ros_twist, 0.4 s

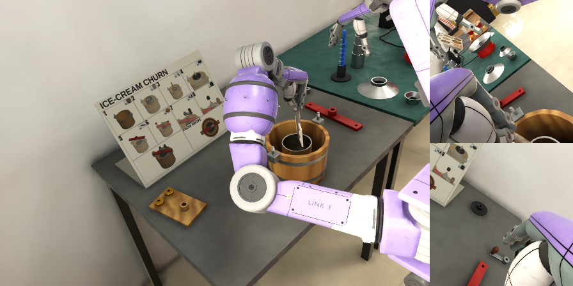R 540 -214 1076, 0 0 -100, 100 0 0, 96, tips 15 -12 123, 21 106 124, 4 106 125, -13 107 122. L 521 43 1018, 4 -11 -99, 3 99 -11, 0, tips 19 -42 123, 25 -50 126, 4 -53 125, -10 -43 56. Base. Camera -17 679 1557, 66 -44 -61, -64 -76 -14

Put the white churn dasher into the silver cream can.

right_twist: {linear: {x: 0.000, y: 0.000, z: 0.000}, angular: {x: 0.00, y: 0.00, z: 0.00}}
right_gripper: {position: 0.096}
right_thumb: {thumb_x: 0.000, thumb_y: 0.000, thumb_z: 0.000}
right_index: {index_x: 0.000, index_y: 0.000, index_z: 0.000}
right_middle: {middle_x: 0.000, middle_y: 0.000, middle_z: 0.000}
right_ring: {ring_x: 0.000, ring_y: 0.000, ring_z: 0.000}
left_twist: {linear: {x: 0.000, y: 0.000, z: -0.007}, angular: {x: 0.01, y: -0.01, z: 0.01}}
left_gripper: {position: 0.000}
left_thumb: {thumb_x: 0.000, thumb_y: 0.000, thumb_z: 0.000}
left_index: {index_x: 0.000, index_y: 0.000, index_z: 0.000}
left_middle: {middle_x: 0.000, middle_y: 0.000, middle_z: 0.000}
left_ring: {ring_x: 0.000, ring_y: 0.000, ring_z: 0.000}
cmd_vel: {linear: {x: 0.000, y: 0.000}, angular: {z: 0.000}}
